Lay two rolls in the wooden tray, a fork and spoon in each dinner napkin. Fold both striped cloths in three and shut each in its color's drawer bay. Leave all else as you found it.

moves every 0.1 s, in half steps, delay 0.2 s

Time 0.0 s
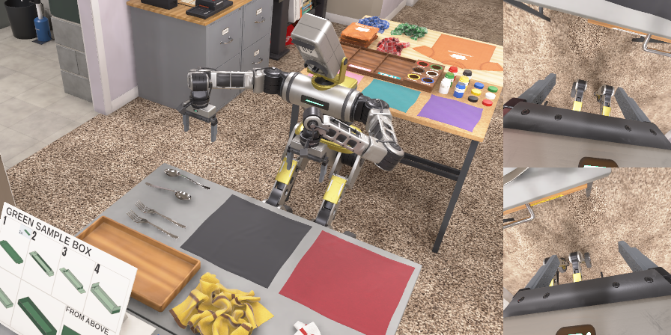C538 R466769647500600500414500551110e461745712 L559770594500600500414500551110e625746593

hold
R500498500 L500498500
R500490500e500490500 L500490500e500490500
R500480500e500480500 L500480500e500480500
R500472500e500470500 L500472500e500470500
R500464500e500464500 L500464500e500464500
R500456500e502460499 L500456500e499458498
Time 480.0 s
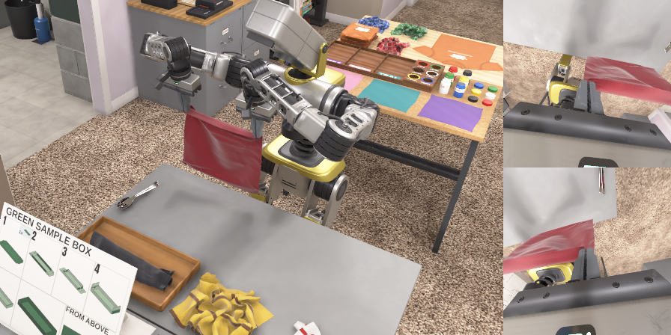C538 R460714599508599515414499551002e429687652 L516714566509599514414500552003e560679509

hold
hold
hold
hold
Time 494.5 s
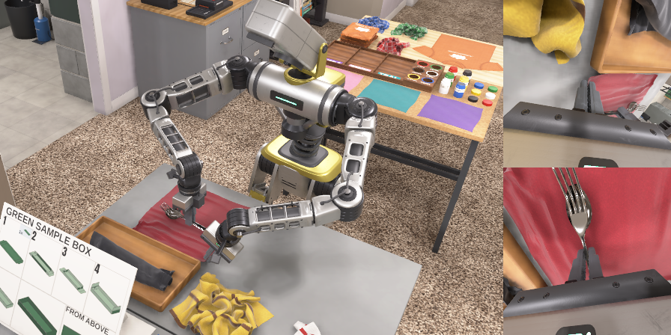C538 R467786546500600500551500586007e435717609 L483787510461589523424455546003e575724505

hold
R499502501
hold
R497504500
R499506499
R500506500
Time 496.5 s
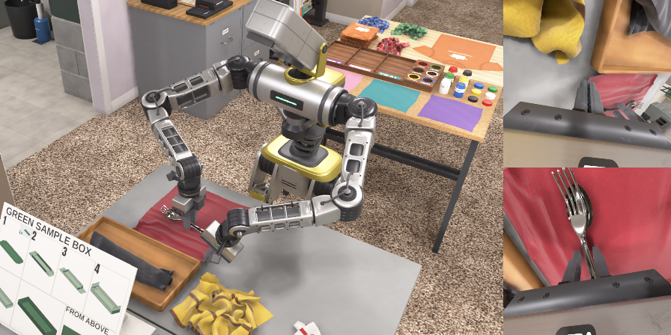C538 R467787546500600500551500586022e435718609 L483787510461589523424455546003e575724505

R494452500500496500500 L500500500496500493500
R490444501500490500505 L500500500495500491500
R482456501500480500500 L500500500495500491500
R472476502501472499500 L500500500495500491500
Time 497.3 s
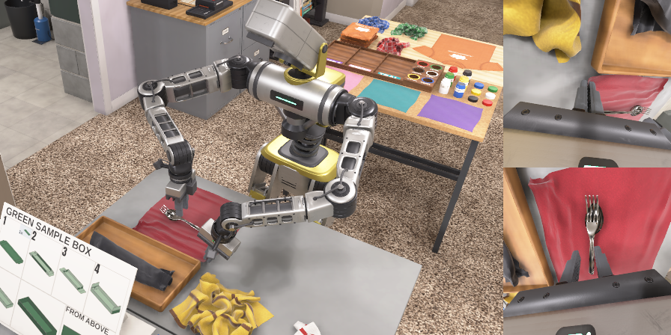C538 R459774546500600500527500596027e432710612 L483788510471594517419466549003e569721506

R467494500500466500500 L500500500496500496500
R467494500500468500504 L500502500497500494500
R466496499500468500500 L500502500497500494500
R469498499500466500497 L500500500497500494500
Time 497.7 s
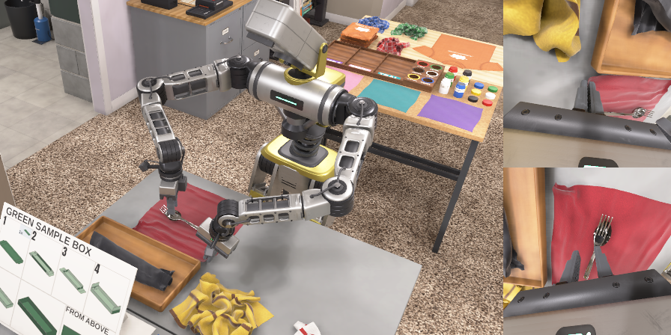C538 R452772546500600500502500600031e431709614 L483787510475596515418471549003e567720506

R469500499500466500500 L500500500496500493500
R469500499500468500500 L500500500496500493500
R469502499500468500500 L500500500496500493500
R470502498500468500500 L500500500496500493500
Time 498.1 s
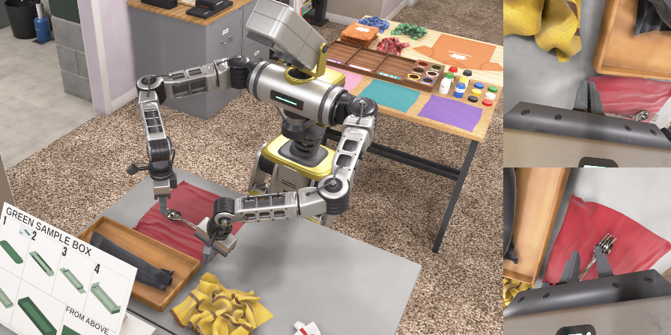C538 R445772546500600501476500597028e430708616 L483788510480597512417476550003e565719507

R470502498500466500500 L500500500495500494500
R469504496499466501500 L500502500496500496500
R469504496499468501500 L501502501497500494500e489490503
R469506499500468500500 L500500500496500493500
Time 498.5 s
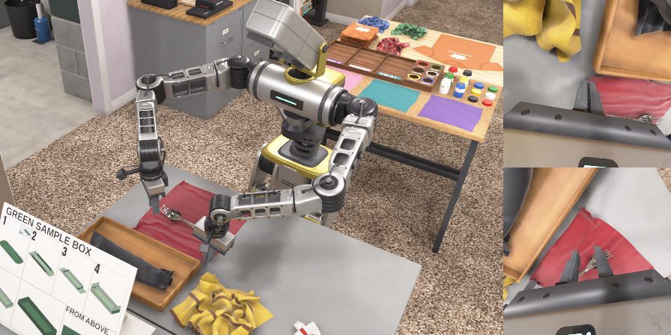C538 R438773545500600500453500588028e430708616 L483788510484598509416481551003e562719508

R470508501500466500500 L500498500496500493500
R472510499501466501500 L500500500496500493500
R472512496501468501500 L500500500495500491500
R473516495500468500500 L500500500495500491500
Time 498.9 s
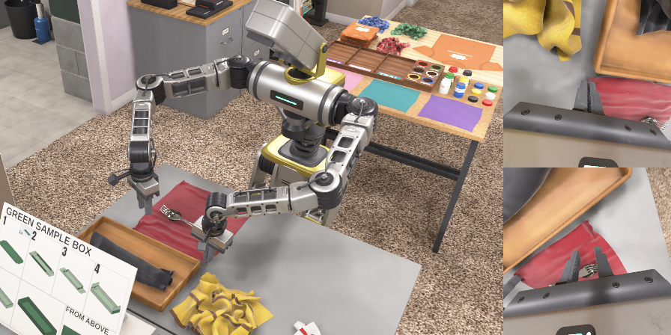C538 R431774545500600500432500573028e430708616 L483788510489599506415487551003e559717509

R475526496500468500500 L500502500493500490500
R479534495500472500500 L500502500493500487500
R489536497500482500500 L500500500495500491500
R497534497500490500500 L500498500497500494500
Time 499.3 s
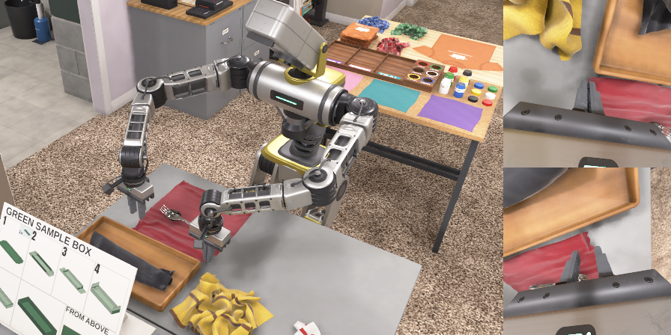C538 R426780544500600501417500555028e431710614 L483788510497600502414497552003e555716511

R499520499 L500498500497500497500
hold
hold
R500500500
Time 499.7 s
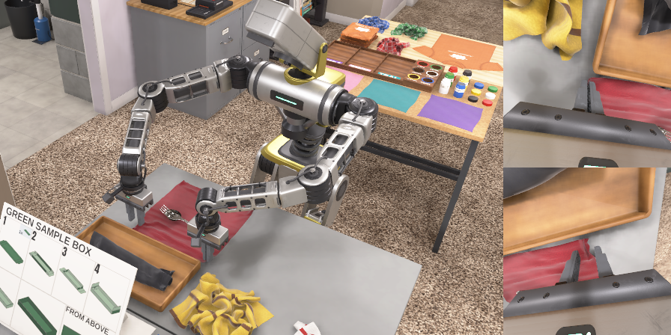C538 R425784544500600501414500551028e432713613 L483788510500600500414500552003e553715512

R500500500500500500503
R500504500
R500508500500500500493
R500512500
R500516500500500500495
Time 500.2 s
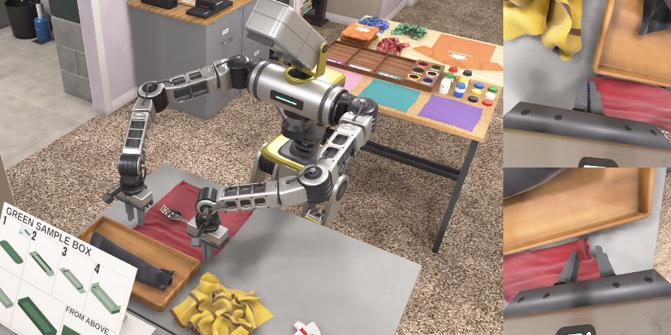C538 R425785544500600501414500551031e432713613 L483788510500600500414500552003e553715512

R500516500
R500516500
R500512500
R499508501
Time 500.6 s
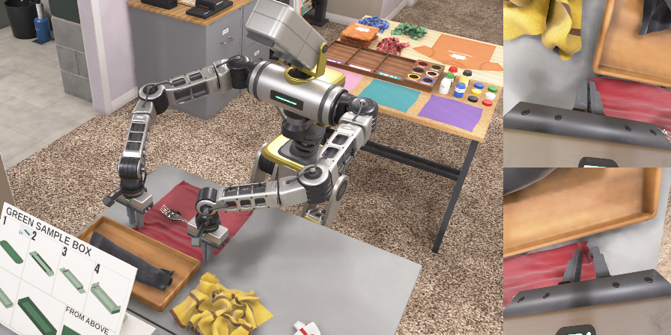C538 R425788544500600501414500552021e432714613 L483788510500600500414500552003e553715512

R499504501
R500502500500500500503
hold
R500500500500500500496
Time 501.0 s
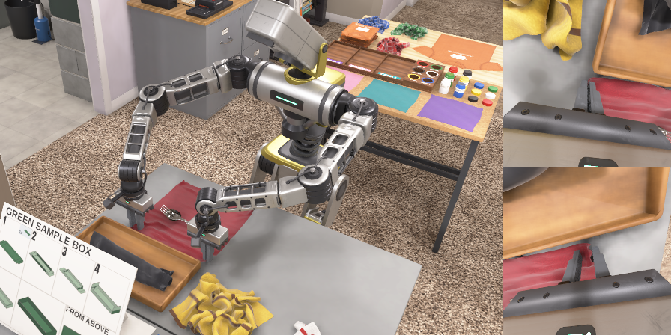C538 R425790544500600501414500551021e433715612 L483788510500600500414500552003e553715512

hold
hold
hold
R500502500
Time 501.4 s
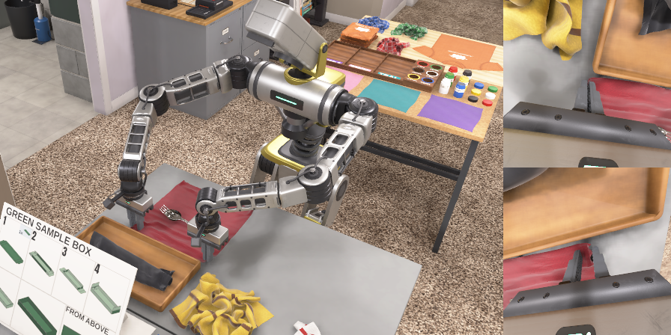C538 R425790544500600500414500551020e433715613 L483788510500600500414500552003e553715512

R500506500
hold
R500508500
hold
R501508501500500500494
R501506501
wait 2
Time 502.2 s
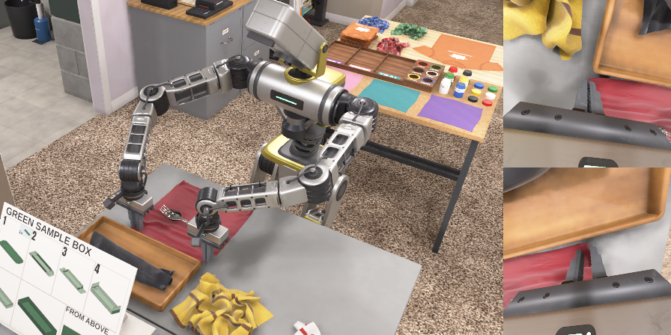C538 R425790544500600500414500551014e433715613 L483788510500600500414500552003e553715512

R499506501501500501497
hold
R500508503501500501497
hold
R497506503501502499497
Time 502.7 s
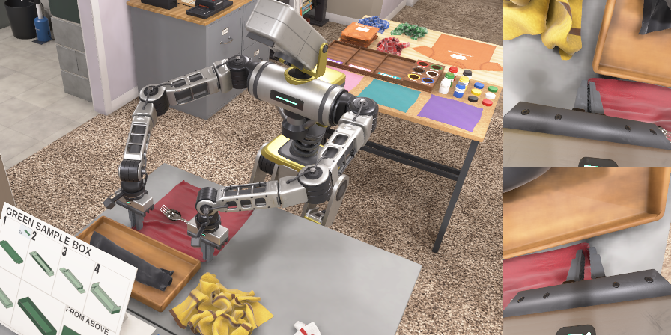C538 R425790544500600500414500551008e433715613 L483788510500600500414500552003e553715512

hold
R497508503501500501500
hold
hold
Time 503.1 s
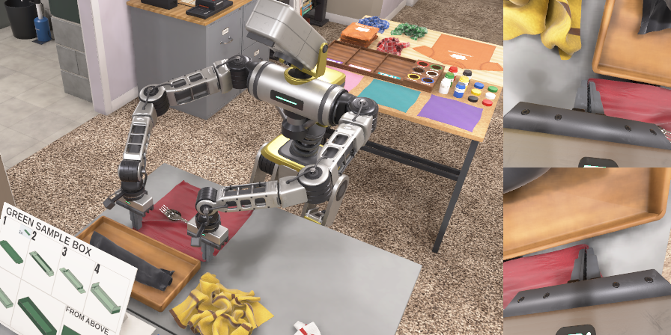C538 R426790543501600500415501552002e433715612 L483788511500600500414500552003e553715512

R497506503
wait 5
R497508503
hold
hold
R497506503
hold
hold
hold
hold
R497508503
hold
hold
R497506503
hold
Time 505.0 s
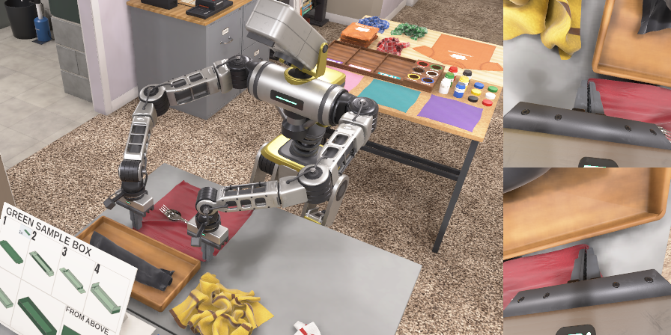C538 R426790543500600500414500552002e433715612 L483788511500600500414500552003e553715512

hold
hold
R497508503
hold
hold
R497506503
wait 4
R497508503
hold
hold
R497506503
hold
hold
hold
R497508503
hold
hold
R497506503
hold
hold
hold
R497508503
hold
hold
R497506503
hold
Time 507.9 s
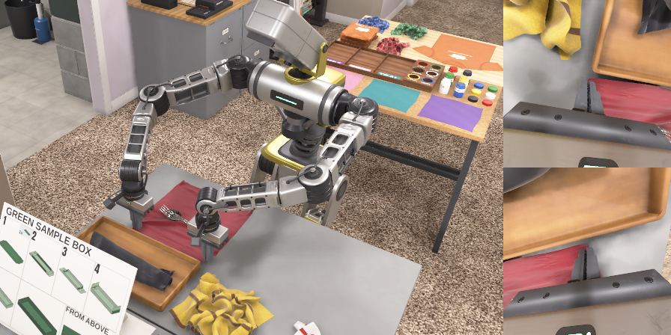C538 R426790543500600500414500552002e433715612 L483788511500600500414500552003e553715512

hold
hold
R497508503
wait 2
R497500506 L499500499
R497492506 L497496500
R497478506 L499490501
R498468507 L501484504
R500466508497500503500 L503478506496500501500
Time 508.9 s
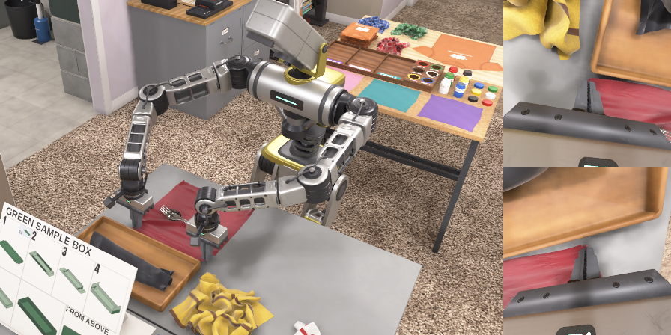C538 R425788544500600500414500552002e432714614 L482787511500600500414500552003e553715512

R503468509493500504500 L504474507493500504500
R505472511490500507500 L507472510490500507500
R507474513487500510500 L510472513487500507500
R508476517486500508500 L511474517487500507500
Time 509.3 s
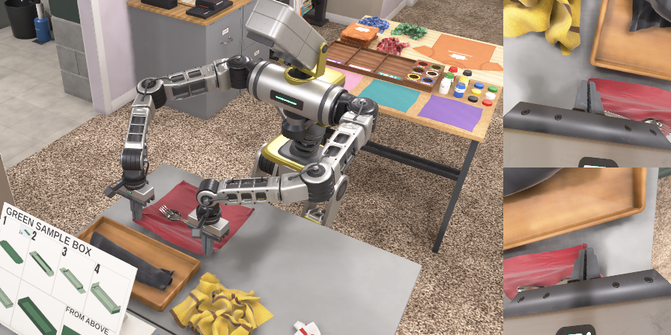C538 R426781546497600495414500552002e430711619 L483781513496600495414500552003e556712509

R509478519487500507500 L511476517487500507500
R511480520488500508500 L512480519487500507500e513478490
R512482522488500508500 L515482522487500507500
R515488524486500508500 L515486524487500507500
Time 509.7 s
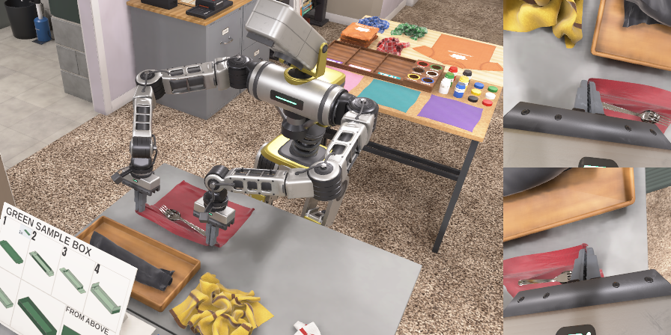C538 R429776550491598485414500552002e428708629 L486776516491598485414500552003e559708507

R513492526486500508500 L515492524487500507500
R513496526488500508500 L515496524487500507500
R515500527487500510500 L516500526486500508500
R515502527487498510500 L516502526486500508500
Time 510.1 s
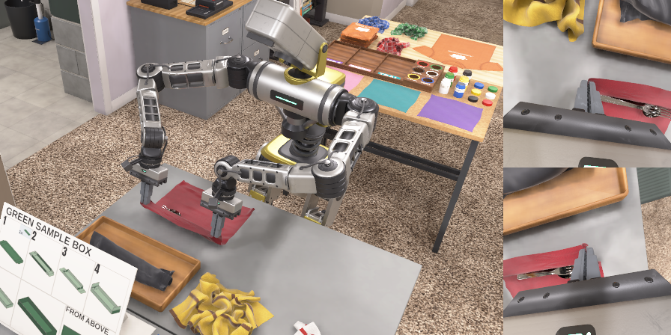C538 R432773555485596475415500552002e427708639 L489773522485596475414500552003e561706506

R515502527486500508500 L516502526487500507500
R513504526486500508500 L516504526487500507500
R515506527487500510500 L516504526486500508500e489498505
R515510524487500510500 L515510524486500508500
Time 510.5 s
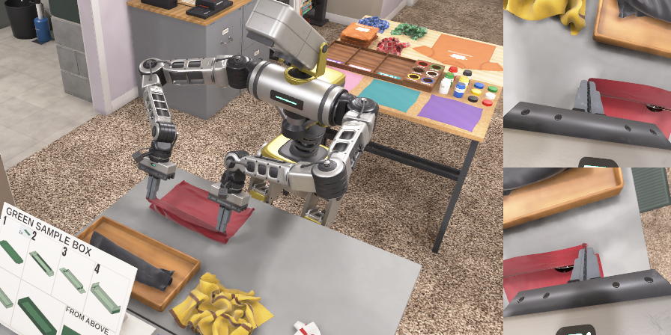C538 R435774561479591465414500551002e428708648 L492774528479591465414500552003e561706506

R515516522487500507500 L512514522487500507500
R512520519489500505500 L511520520488500508500
R511522517490500507500 L512522519488500508500
R511524517490500507500 L511524517489500505500
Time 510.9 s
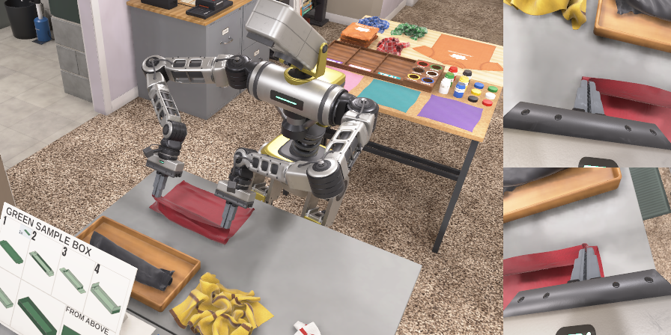C538 R438777566473586456414500552002e429709655 L495777533473586456414500552003e558708508

R509526516490500507500 L507528516490500504500
R510528513490500507500 L505528514491500505500
R511526509491500505500 L505528511491500505500
R514520500493498501500e511532512 L504520507493500504500
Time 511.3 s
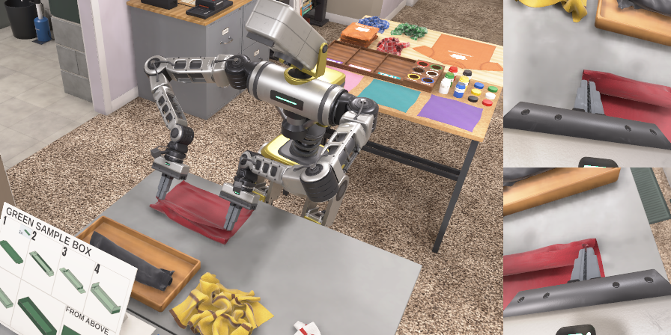C538 R441783569469581449414499552002e430712658 L497783536469581449414500552003e555713510

R511514495496496501500e518546519 L501512504
R501510501499500501500e523550528 L500508503499500501500
R494506508499502501500e523538528 L500508503
R494506508e514518517
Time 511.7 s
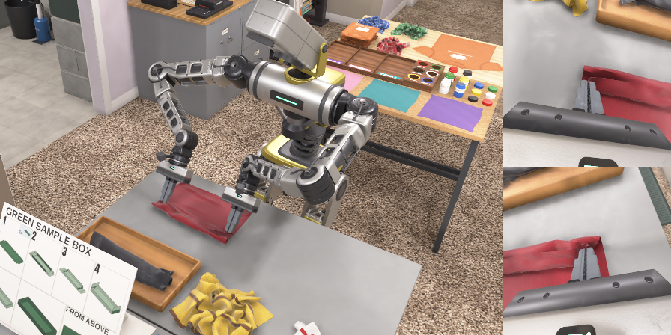C538 R442786569468578446414500551002e434720662 L497786537468578447414500552003e554716512

Re504504504
hold
R500500500
hold
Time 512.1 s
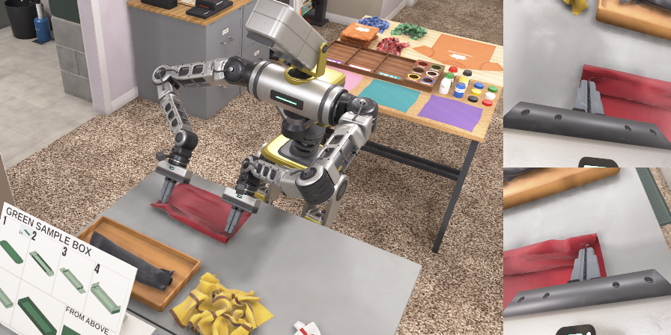C538 R442786570468578446414500551002e436722665 L497787538468578447414500552003e553717512

hold
R499500501500502500505 L501500499500500500504
R497500503500502500509 L503500497500500500508
R497500503 L504500499
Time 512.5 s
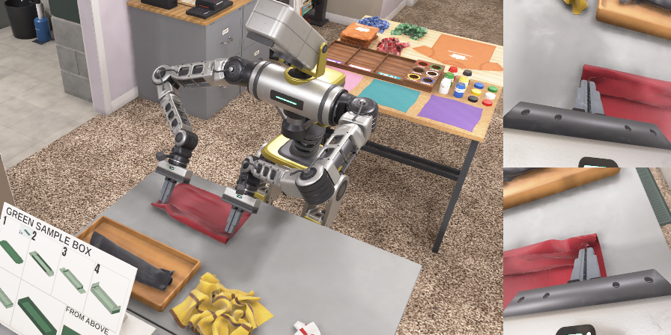C538 R441786570468578446414500552004e436722665 L497787538468578447414500552003e553717512

R497500503500500500507 L504500499500500500508
R497500503 L504500499
R497500503500500500504 L504500499500500500503
R497500503 L503500497
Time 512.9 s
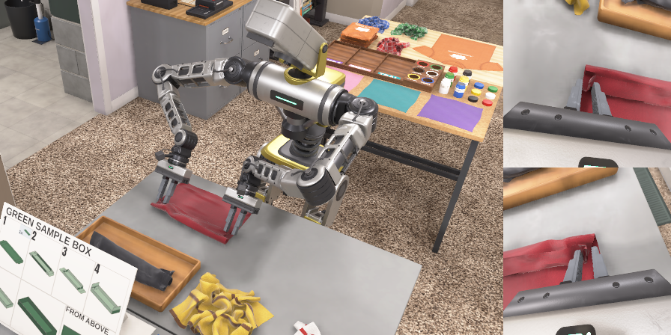C538 R441786571467578446414500552018e436722665 L498787537468578447414500552019e554717511

L503500497e497492500
R497502500 Le496494501
hold
R500500500
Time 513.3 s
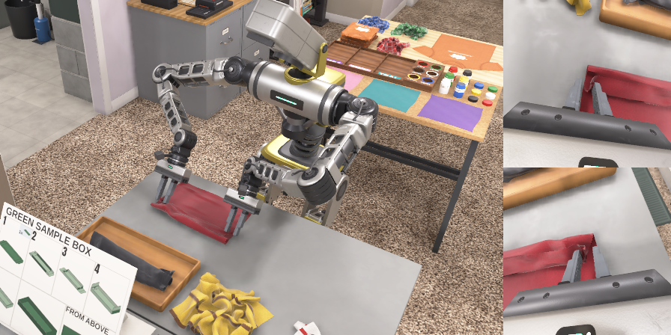C538 R440786571467578446414500552022e436721666 L499787537468578446414500552022e554716511

hold
hold
R503486506506500497505 L503486503504500496503
R504472510510500493504 L505472509510500493504
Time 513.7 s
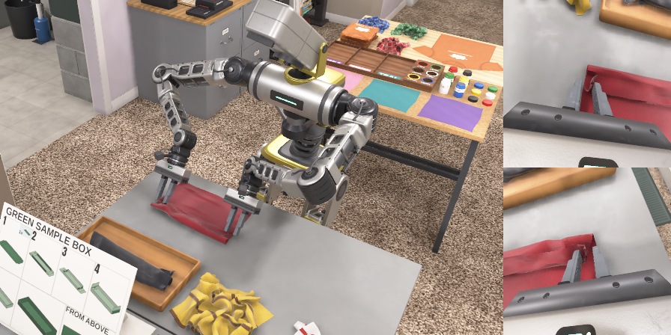C538 R440786571467578446414500552022e436721666 L499787537468578447414500552022e554716511

R507466516517500489500 L509466516517500489500
R511470526523500487500 L515470524523500487500
R515476530526500484500 L519476529524500485500
R515486533526500484500 L522486532526500484500
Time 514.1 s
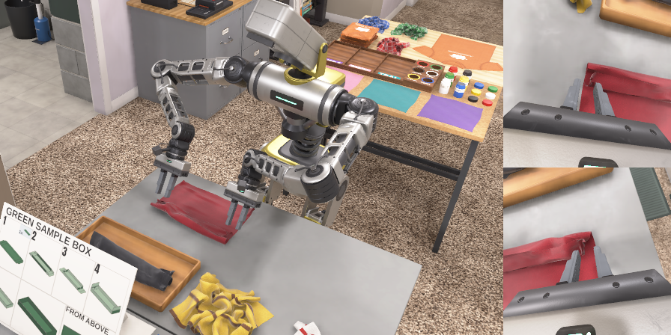C538 R442780575474586456414500552026e434717666 L501780540474586457414500552026e557712509

R516492534527500485500 L519492534526500484500e509494495
R517494536529500484500 L520494539526500484500e507498496
R521496540527500482500 L524494543526500484500e506502497
R523498545526500484500 L527498549527500485500
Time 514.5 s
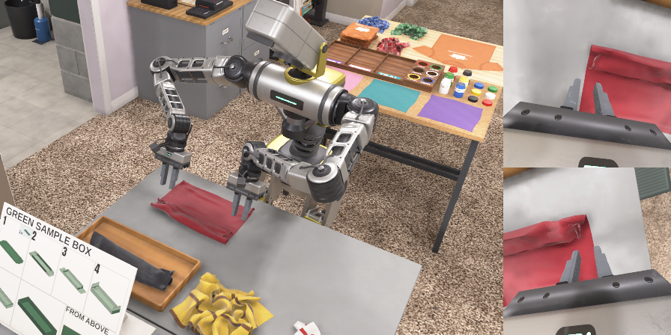C538 R445777583485596475414500552026e433714665 L506777548485596475414500552026e559711507

R524502552523500487500 L528504553524500485500
R527510555522500488500 L531510556520500486500
R527520555519500488500 L531520556517498489500
R524528546514500492500 L527528549516500491500
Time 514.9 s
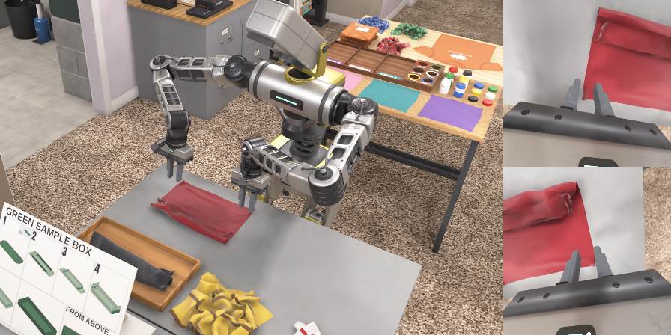C538 R451778594495600493414500552026e433713666 L512778560496600493414500552026e560714508

R516532529509500495500 L518532530
R507532510 L508532512
R501520501 L503520503
hold
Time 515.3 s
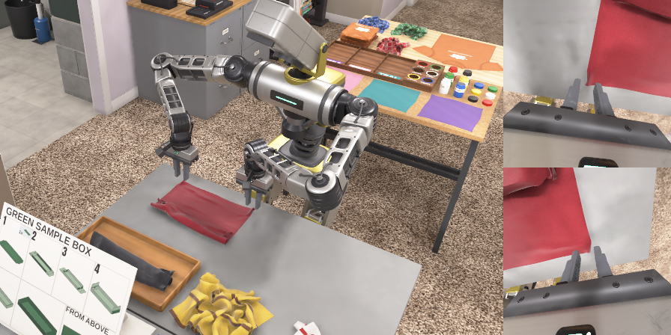C538 R454785600500600500414500552026e434713668 L516785567500600499414500552026e559720510

hold
L499500499501500499500
hold
hold
R499502501500500500503 L500502500
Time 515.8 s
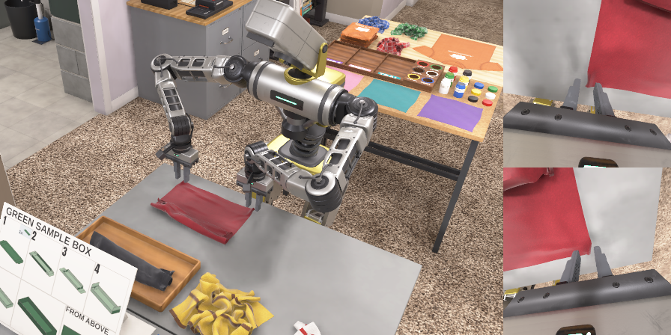C538 R455785601500600500414500552026e434713668 L516785567500600500414500552026e560721510

R499506501 L500506500500498500503
R499510501500500500495 L500510500
R500512500500500500493 L499512499500500500494
R500512503 L497512500
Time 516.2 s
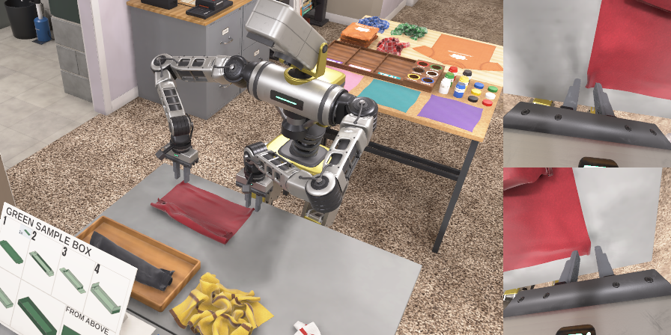C538 R454786601500600500414500552029e434714668 L516786567501600500414500551029e560721510

R500510503 L497512500e496498501
R499508501 L499510501
R500508500 L499506501
hold
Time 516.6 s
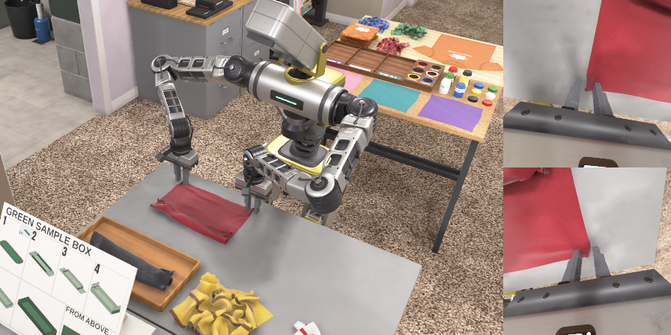C538 R454789601500600500414500552022e434714668 L516789566501600500414500551023e559722510

hold
hold
L500502500
R500502500 L500504500
R500504500 L500504500
